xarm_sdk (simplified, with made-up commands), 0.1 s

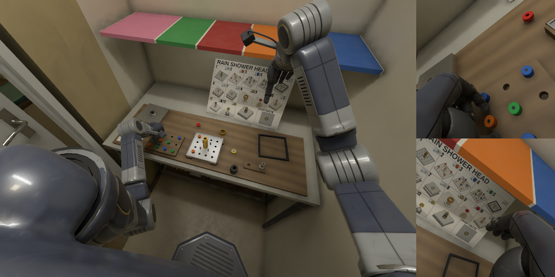R 592 17 372, 0 0 -100, 100 0 0, 96, tips 15 -12 123, 21 106 124, 4 106 125, -13 107 122, -28 104 102. L 461 444 38, 0 0 -100, -99 -17 0, 19, tips 15 -23 125, 15 -70 126, 6 -43 74, -10 -40 66, -21 -39 59. Camera 103 30 689, 56 23 -80, 39 -92 0
right.set_servo_cartesian([591.5, 17.2, 371.9, -179.9, 0.1, 90.0])
right.set_gripper_position(850)
right.move_thumb(14.9, -11.9, 123.1)
right.move_index(21.1, 105.6, 124.2)
right.move_middle(3.9, 106.2, 125.3)
right.move_ring(-12.6, 106.7, 121.6)
right.move_little(-28.2, 104.3, 102.2)
left.set_servo_cartesian([461.0, 443.9, 38.1, 180.0, -0.2, -80.1])
left.set_gripper_position(165)
left.move_thumb(14.7, -23.0, 124.5)
left.move_index(15.5, -69.9, 125.5)
left.move_middle(6.0, -43.5, 74.1)
left.move_ring(-9.8, -40.3, 65.9)
left.move_little(-20.9, -39.2, 59.4)

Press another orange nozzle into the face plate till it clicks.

right.set_servo_cartesian([591.5, 17.1, 371.9, -179.9, 0.1, 90.1])
left.set_servo_cartesian([461.5, 444.5, 37.9, 180.0, -0.2, -80.1])
left.set_gripper_position(156)
left.move_thumb(15.7, -24.9, 124.5)
left.move_index(14.0, -69.8, 125.4)
left.move_middle(5.7, -43.7, 73.9)
left.move_ring(-9.8, -40.4, 66.0)
left.move_little(-20.7, -39.2, 59.5)
